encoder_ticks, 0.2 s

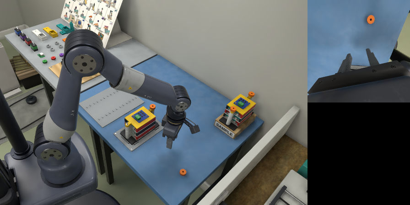R joints 18 29 92 0 59 36, 463 -129 80, 0 0 -100, -81 -58 0, 46. Torso joints 520. Base. Camera 72 -612 878, 38 61 -70, 87 -49 4
2252,2377,3097,2051,2718,2461,46,520,0,0,2048

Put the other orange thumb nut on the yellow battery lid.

2298,2403,3085,2048,2704,2195,46,520,0,0,2048
